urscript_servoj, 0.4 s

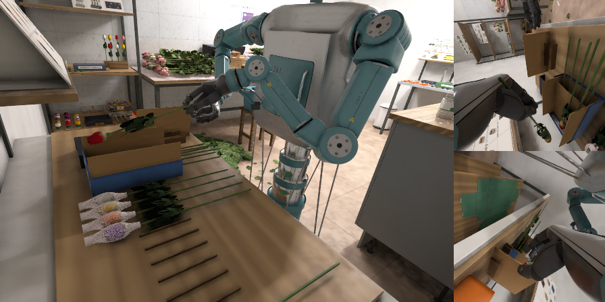R joints -33 81 -32 125 -111 -37 67, 316 -281 889, 97 0 -26, -2 100 -6, 28, tips 15 26 124, 21 68 126, 4 68 126. L joints 31 10 -47 123 13 -70 -50, 466 -33 1009, 82 -1 -57, 1 100 1, 0, tips 13 -44 123, 21 -50 125, 4 -52 125. Torso joints 338. Base. Camera 767 604 1219, -51 -74 -43, -84 54 7
servoj([-0.5693, 1.4216, -0.5601, 2.1762, -1.9444, -0.6446, 1.1736]) # right
rq_move(181) # right
set_thumb([0.015, 0.026, 0.124]) # right
set_index([0.021, 0.068, 0.126]) # right
set_middle([0.004, 0.068, 0.126]) # right
servoj([0.5446, 0.1782, -0.8159, 2.1535, 0.2247, -1.2168, -0.8801]) # left
rq_move(255) # left
set_thumb([0.013, -0.044, 0.123]) # left
set_index([0.021, -0.050, 0.125]) # left
set_middle([0.004, -0.052, 0.125]) # left
set_torso([0.338])
set_base([0.000, 0.000, 0.0000])

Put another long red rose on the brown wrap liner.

servoj([-0.5701, 1.4227, -0.5595, 2.1777, -1.9435, -0.6445, 1.1723]) # right
rq_move(180) # right
set_middle([0.004, 0.068, 0.125]) # right
servoj([0.6398, 0.0587, -0.9667, 2.0161, 0.1139, -1.1992, -0.7550]) # left
set_thumb([0.017, -0.059, 0.117]) # left
set_index([0.020, -0.037, 0.120]) # left
set_middle([0.005, -0.047, 0.122]) # left
